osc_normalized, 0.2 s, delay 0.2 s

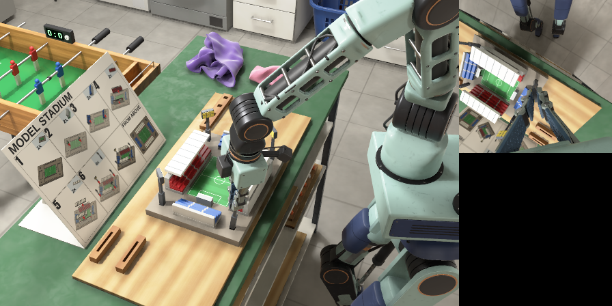R 417 115 154, 9 -20 -98, -42 88 -22, 9. Base. Camera 379 912 1016, 5 -74 -67, -100 -7 0

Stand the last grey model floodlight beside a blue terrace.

[0.008, -0.019, -0.001, 0.050, 0.027, -0.002, 1.00, 0.000, 0.000, 0.000]
